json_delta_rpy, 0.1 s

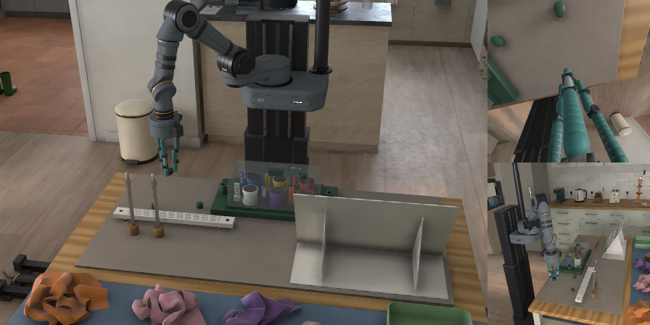R 405 -305 83, 0 -1 -100, 51 -86 1, 31. Base. Camera 2206 321 1141, -86 -17 -48, -19 98 -2

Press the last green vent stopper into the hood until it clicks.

{"arm": {"position": {"x": 3.0, "y": 16.2, "z": 12.0}, "grip": 0.19}}
